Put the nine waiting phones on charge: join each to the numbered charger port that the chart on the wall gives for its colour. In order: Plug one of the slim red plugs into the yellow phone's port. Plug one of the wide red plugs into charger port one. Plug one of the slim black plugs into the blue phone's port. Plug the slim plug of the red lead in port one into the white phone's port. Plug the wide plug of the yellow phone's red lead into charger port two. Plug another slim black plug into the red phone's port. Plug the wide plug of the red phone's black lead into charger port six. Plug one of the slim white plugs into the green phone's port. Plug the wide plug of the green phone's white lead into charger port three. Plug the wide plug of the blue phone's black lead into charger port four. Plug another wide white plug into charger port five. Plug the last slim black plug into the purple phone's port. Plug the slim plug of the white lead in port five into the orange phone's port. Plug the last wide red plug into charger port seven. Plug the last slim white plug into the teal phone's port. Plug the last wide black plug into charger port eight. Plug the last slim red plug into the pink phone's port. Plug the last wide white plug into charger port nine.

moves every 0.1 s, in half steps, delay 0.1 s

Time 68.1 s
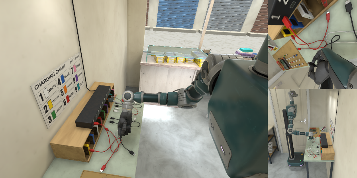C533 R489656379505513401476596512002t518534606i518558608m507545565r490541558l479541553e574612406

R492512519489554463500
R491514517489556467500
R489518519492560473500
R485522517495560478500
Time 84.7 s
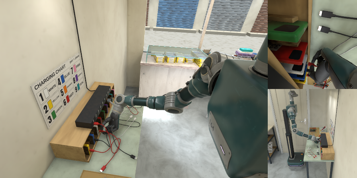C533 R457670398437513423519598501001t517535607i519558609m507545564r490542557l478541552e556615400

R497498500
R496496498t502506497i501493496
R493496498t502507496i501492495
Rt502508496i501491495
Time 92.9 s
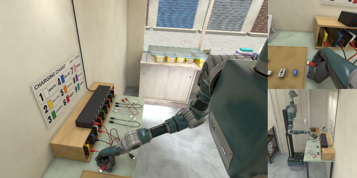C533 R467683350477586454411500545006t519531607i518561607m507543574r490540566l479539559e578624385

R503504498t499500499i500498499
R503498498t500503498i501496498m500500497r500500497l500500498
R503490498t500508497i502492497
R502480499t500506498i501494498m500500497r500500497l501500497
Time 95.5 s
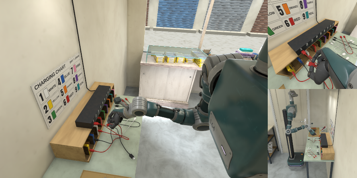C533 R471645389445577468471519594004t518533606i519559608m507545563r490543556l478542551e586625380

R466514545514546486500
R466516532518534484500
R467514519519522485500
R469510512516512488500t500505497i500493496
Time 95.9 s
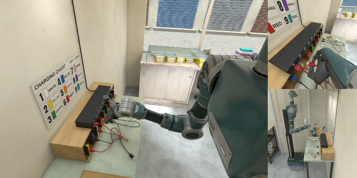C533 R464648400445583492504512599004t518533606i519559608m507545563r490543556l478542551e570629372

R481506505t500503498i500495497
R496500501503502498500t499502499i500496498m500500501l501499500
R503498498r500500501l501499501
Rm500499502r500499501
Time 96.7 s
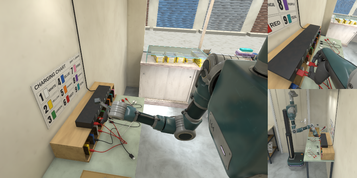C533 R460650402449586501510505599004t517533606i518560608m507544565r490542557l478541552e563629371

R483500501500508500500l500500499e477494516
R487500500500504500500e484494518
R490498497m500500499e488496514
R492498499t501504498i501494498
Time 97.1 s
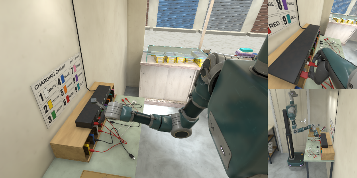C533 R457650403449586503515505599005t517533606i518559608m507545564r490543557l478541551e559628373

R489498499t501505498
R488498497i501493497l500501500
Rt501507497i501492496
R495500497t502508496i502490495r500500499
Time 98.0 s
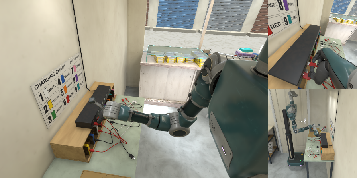C533 R455650403449586504516505599004t516533606i518560608m507545563r490543556l478542551e557628374

R489500496
hold
hold
hold
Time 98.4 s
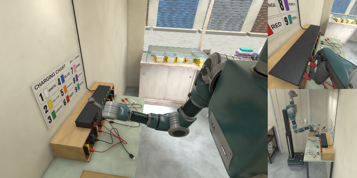C533 R454650403449586504516505599004t516533606i518560608m507545563r490543556l478542551e556627374

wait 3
R489500496t503512495i503487493
R482500497t504518490i504481488
R478498495i504480487
R479498493t505519490
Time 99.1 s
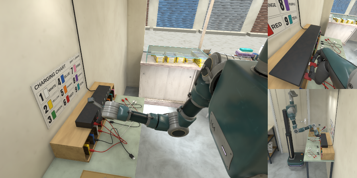C533 R454650403450586504516505599004t515534606i520560609m507545563r490543556l478542551e555627374

hold
R488500494
R493500495
R496500495
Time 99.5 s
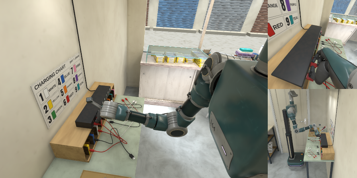C533 R452650403450586504516505599004t515534606i518560609m507545563r490543556l478542551e553627374

hold
hold
R498500494t504515492i503484490
R499498493t501505498i501494497
R502490493t499499500i499500500
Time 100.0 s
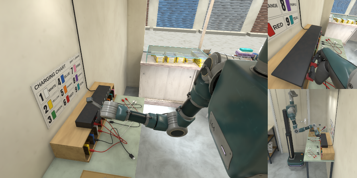C533 R453650403450586504516505599004t516534606i519560609m507545563r490543556l478542551e554627374

R505482493t499498500i498501500
R512474493t499497501i499502500
R523468494t500496500i500502499
R540460509503500500500t500496500i499504499m500499502r500499502l500499501
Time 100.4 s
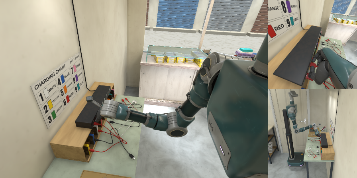C533 R453647403449586503515505599006t515532606i518562609m507545563r490543556l478542551e554627374

R553464532504500502500t502498500i500503499m500499506r500498504l501498503e542498530
R561488564504502502500i500501499m500498507r500499503l501498506e558494544
R560518588507502502500m500499507r500499506l500499504e566490545
R552554594507504502500m500500505l500500502e565490533
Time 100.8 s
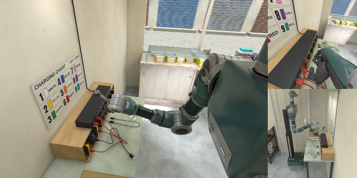C533 R462641409449586505516503599010t516529606i517566608m507543569r490541559l478540554e562627379

R542582589506504501500r500499505l500500502e554492523
R533600574503506500500r500500502e538494513
R524602563t501500500m499500501r500500502e521496507
R516594546501504502500l501500501e506498501
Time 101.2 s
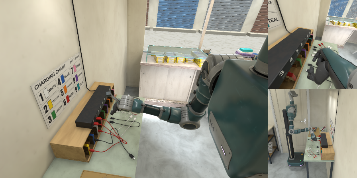C533 R471656428448585510518500598010t517529606i517565608m507543573r490540565l478540558e574625384

R508584532501504502500m500500501e493502498
R501566520e485502497
R497550510500502500500l500499501e483502498
R500526503
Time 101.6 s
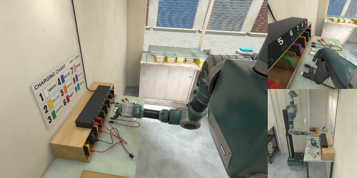C533 R473673436448585511521500598010t517529606i517565608m506543574r490540566l479540559e573625384

hold
R502498499
hold
R499500498
R487506503496500501500
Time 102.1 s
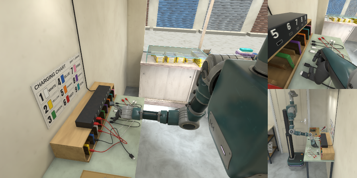C533 R473677437448585511521500598010t518529606i517565608m506543574r490540566l479539559e572626383

R476516509493502501500
R477520510493502501500
R485518504496500501500
R494512499
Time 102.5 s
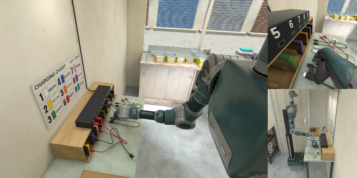C533 R469680438448585508522504597010t518529606i517565608m506543574r490540566l479539559e567625384

R500508500
R503504508
R506502518t500499500
R509502524
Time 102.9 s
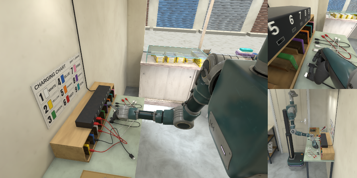C533 R468682439448585507521505598010t518529606i517565608m506543574r490540566l479539559e566625384

R510502523t499500500
R507504512504500499500
R502506503509500498500
R502508499509500498500
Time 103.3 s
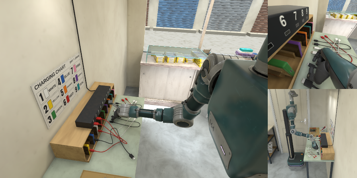C533 R469682443448585508521504598011t518529606i518565608m506543574r490540566l479539559e566624386

R502508499
R502508499
Rl501501501
Rt500500501
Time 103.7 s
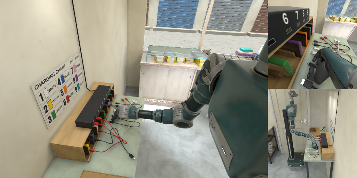C533 R469683443449585512522500598010t518529606i518565607m506543574r490540566l479539559e565625385

Rr499500501
Rt500502501i500498501
Rt499505501i500496501l499500500
hold
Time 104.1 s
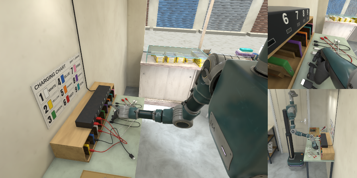C533 R469683444449585512522500598010t518529606i518564607m506543574r490540566l479539560e565625385

Ri500495500
Rt499502500i500495500r501500500
Ri500495500
Rt499500499i500498499r500500499
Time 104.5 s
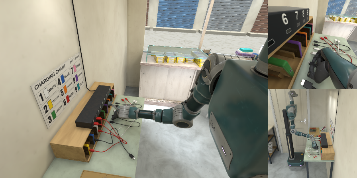C533 R469683444449585512522500598003t518533607i518559608m506543574r490540567l478539559e565625385

R502506496t500504498i501495498m500500498r500500497l501500498
R502500496t500507496i501493496m500500497l501500497
R501490494i501493497m500500497r500500497
R501482494501500502500t500507497i501492497m500500497r500500497l501500497
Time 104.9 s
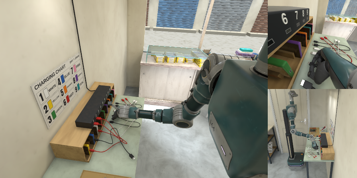C533 R469683444449585511522500598002t518534606i518558607m507543572r490540564l479539558e565625385

R502474496t500506498i501493497m500500497r500500497
R505474496t500504499i501496498m500500497r500500497l500500498
R503476498t501503499i501497498m500500497r500500497l500500498e506496511
R500484497m500500497r500501498l500501498e503496510
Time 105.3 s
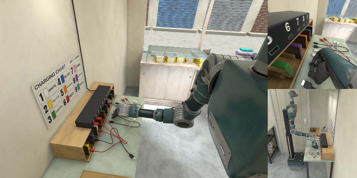C533 R470679444449585512522499598001t517534606i518557608m507543569r490540561l479539555e567625385

Rt500503499
Rm500501498l500501499
Rr499501499
hold
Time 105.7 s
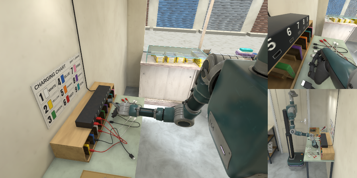C533 R469677443449585512522500598002t517534606i519558608m507544566r490541559l479540553e567624387

hold
R505480493493500501500
R507458487483502501500
R507444479468504502500t501503498i500496498r500501500
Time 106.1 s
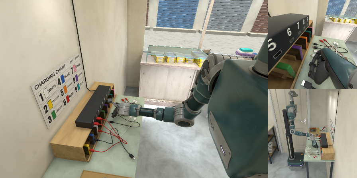C533 R469676443449585510522501598002t517534606i519558608m507544565r490541558l479541552e568624387

R504442473456502502500
R501442469446502502500t501504498r500501499l500501500e491486527
R498444466440502504500t501505498i501495497m500500499l500501499
R499454463435504505500i501494497m500501498r500501498
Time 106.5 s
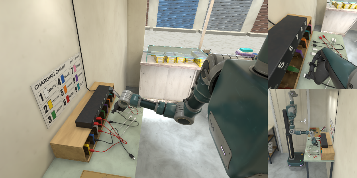C533 R470665438447584488524528593002t518534606i518558608m507544565r490542558l478541552e568623390

R500464462433504505500t500506497i501493496
R497478461433502505500t501507497
R497490461433502505500
R495504461434504504500
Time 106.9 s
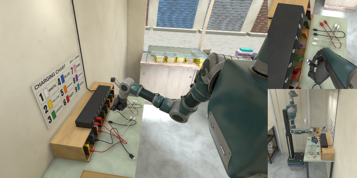C533 R470657429443568454524567570002t517534606i518558608m507545563r490543556l478542551e563621392

R492514461435504505500
R489528460437504507500t500506497i501494497
R487536462439502507500t501503498i501496498
R485542468448502505500t501503499m500500501
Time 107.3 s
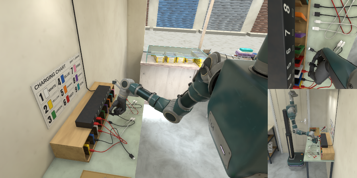C533 R467659421439539431522592533002t518534606i518558608m507545563r490543556l478542551e555621391

R484544474460502504500i501497498m500499501r500500501
R484540480474502503500t500503499m500499502l501500501
R485532484487500500500i500496498
R490516490497500500500t500504499i500495498
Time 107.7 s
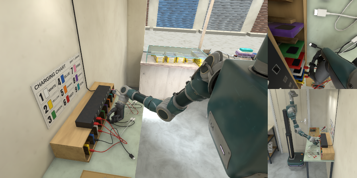C533 R464667415438514423519598503002t518534606i519558608m507544564r490543557l478542552e546618391

Rt500503499r500499500
Ri501496498
hold
hold
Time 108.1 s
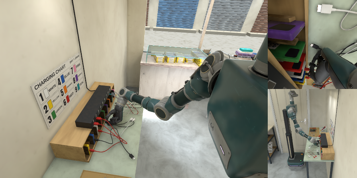C533 R462669414438513423519598501002t517534606i518558608m507544565r490542558l479542552e544617391

R492502496t501504498i501495497
R485506497t501505498m500500499
R483504498r500501499
R487500500500502500500l500500499
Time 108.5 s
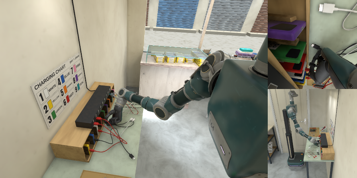C533 R460670414438513423519598501002t517534606i519557608m507544565r490542558l479542552e543617392

R492498499m500501499
R493498498500500500500
R494498499
R496498498
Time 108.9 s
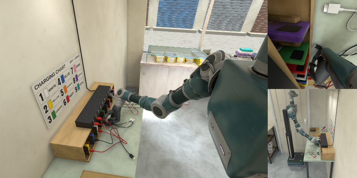C533 R458670414437513423519598501002t517534606i519557608m507545563r490543557l478542551e540615393

R496498498
R494498499
Rt501506498i501494497r500500499
Rt501507497i501493496
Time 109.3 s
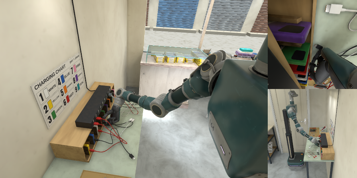C533 R457670415437513423519598501002t517534606i519558608m507545563r490543557l478542551e539614393

Rt501508497i501492496m500500499
Rt502509496i502491495
R498498497t502512494i502488493
R493496498t504518490i504483489m500500501
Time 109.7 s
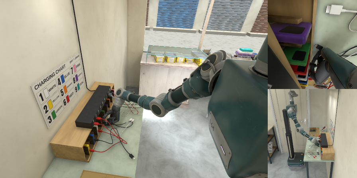C533 R457670415437513423519598501002t516534606i518558608m507545563r490543556l478542551e539614394

R489496499t503520488i504481487
R484496500t504520488
R483494501m500500499
R484494500
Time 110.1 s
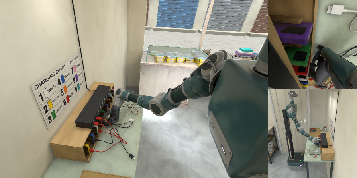C533 R456670415438513423520598501002t515535606i519558608m507545563r490543556l478542551e537613394

hold
hold
R497496500t505519489
R502498499t505514493i503485490m500499503r500499502l500499501
